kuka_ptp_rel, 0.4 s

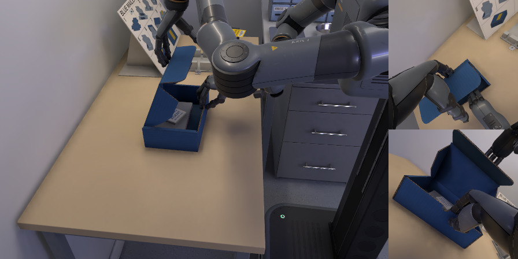R joints 27 45 -77 122 -28 -76 92, 476 -34 65, 43 3 -90, 90 5 43, 0, tips 16 41 122, 24 58 126, 6 57 125, -13 56 123. L joints 75 29 -55 95 71 -103 71, 545 -41 248, -45 2 -89, -89 4 45, 96, tips 17 13 122, 29 -106 123, 6 -107 124, -18 -107 121. Torso joints 678. Base. Camera 349 865 699, 14 -76 -63, -99 -16 -3

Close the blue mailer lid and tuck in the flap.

R: PTP_REL {A1 -0.49, A2 12.87, A3 2.31, A4 10.19, A5 1.52, A6 5.57, A7 -0.15}
R: GRIP(18.9)
R: SET_thumb({thumb_x 0.3, thumb_y -11.3, thumb_z 1.8})
R: SET_index({index_x 1.2, index_y 9.5, index_z -0.7})
R: SET_middle({middle_x 0.0, middle_y 8.7, middle_z 0.1})
R: SET_ring({ring_x -1.2, ring_y 10.7, ring_z -1.0})
L: PTP_REL {A1 -0.05, A2 0.12, A3 0.06, A4 0.13, A5 0.03, A6 -0.04, A7 -0.01}
L: SET_index({index_x -0.4, index_y 1.3, index_z 0.1})
SET_base({forward 0.1, left 0.0, turn_left 0.05})
